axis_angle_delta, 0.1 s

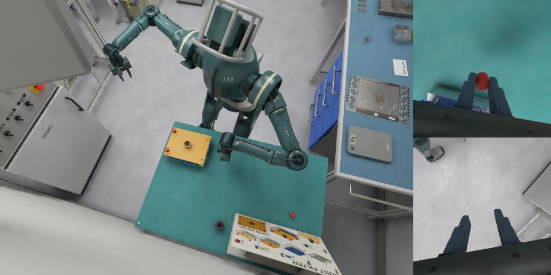R 295 -551 171, 0 0 -100, 94 -35 0, 40. L 315 204 110, 0 0 -100, 88 47 0, 21. Base. Camera 650 416 1251, -29 -29 -91, -62 78 -5

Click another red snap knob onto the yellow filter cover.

right position: 0.0 0.0 0.0
left position: -1.1 -6.1 0.9; rotation: -0.79 0.61 -0.04 0.2; gripper: 0.0
base: 0.0 0.0 0.0
